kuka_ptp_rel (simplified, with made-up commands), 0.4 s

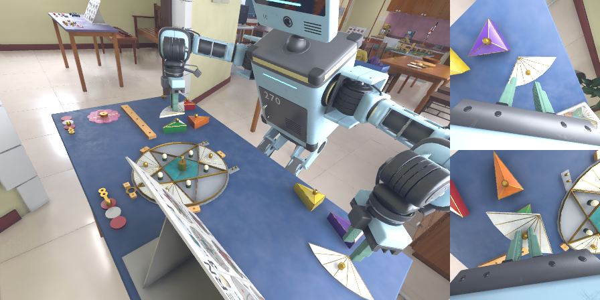R joints 127 42 -87 102 -84 96 74, 518 -205 109, 0 0 -100, 24 97 0, 13. L joints 117 77 -79 93 -90 98 -29, 479 512 85, -1 0 -100, 71 70 -1, 34. Torso joints 345. Base. Camera 910 498 495, -58 -57 -58, -76 63 14

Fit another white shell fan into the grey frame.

R: PTP_REL {A1 -0.97, A2 -15.34, A3 -1.06, A4 -15.06, A5 -1.53, A6 -1.30, A7 26.85}
R: GRIP(0.0)
L: PTP_REL {A1 -3.54, A2 0.08, A3 -1.14, A4 -1.50, A5 -1.12, A6 -4.59, A7 -1.62}
